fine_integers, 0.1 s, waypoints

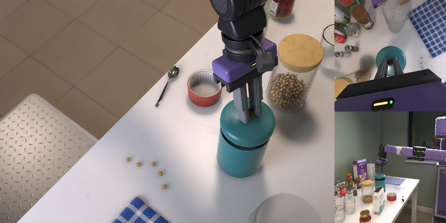R 380 -744 200, -9 -28 -96, -95 31 0, 19. Camera -52 -920 891, 40 37 -84, 63 -78 -4
37951,-74415,19961,17050,-23358,2505,1948

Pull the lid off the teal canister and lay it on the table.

37224,-72048,19958,15985,-24041,2328,2
